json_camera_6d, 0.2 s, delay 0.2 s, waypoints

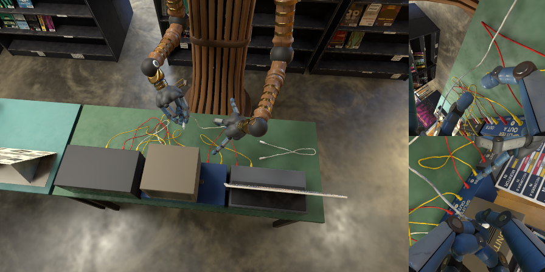R -100 -70 1158, 49 82 30, -24 46 -86, 0, tips 0 16 156, 10 0 179, 0 -24 111, -10 0 179. L 89 -53 1263, -47 -6 88, 82 35 46, 25, tips 0 22 163, 143 0 160, 0 -23 163, -146 0 158. Base. Camera 2061, -3 -41 -91
{"right": {"position": [-0.100, -0.070, 1.158], "rotation": [0.839, -0.348, -0.418, -0.238, 0.456, -0.858], "gripper": 0.000, "thumb": [0.000, 0.016, 0.156], "index": [0.010, 0.000, 0.179], "middle": [0.000, -0.024, 0.111], "ring": [-0.010, 0.000, 0.179]}, "left": {"position": [0.089, -0.053, 1.263], "rotation": [0.334, -0.936, 0.111, 0.819, 0.347, 0.457], "gripper": 0.025, "thumb": [0.000, 0.022, 0.163], "index": [0.143, 0.000, 0.160], "middle": [0.000, -0.023, 0.163], "ring": [-0.146, 0.000, 0.158]}, "base": [0.000, 0.000, 0.000]}

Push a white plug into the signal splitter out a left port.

{"right": {"position": [-0.089, -0.044, 1.210], "rotation": [0.951, -0.168, -0.259, -0.150, 0.482, -0.863], "gripper": 0.000, "thumb": [0.000, 0.019, 0.153], "index": [-0.004, -0.001, 0.170], "middle": [0.000, -0.026, 0.113], "ring": [0.006, 0.000, 0.169]}, "left": {"position": [0.079, -0.046, 1.265], "rotation": [0.331, -0.935, 0.125, 0.820, 0.350, 0.453], "gripper": 0.025, "thumb": [0.000, 0.023, 0.162], "index": [0.147, 0.000, 0.157], "middle": [0.000, -0.022, 0.163], "ring": [-0.145, 0.000, 0.158]}, "base": [0.000, 0.000, 0.000]}
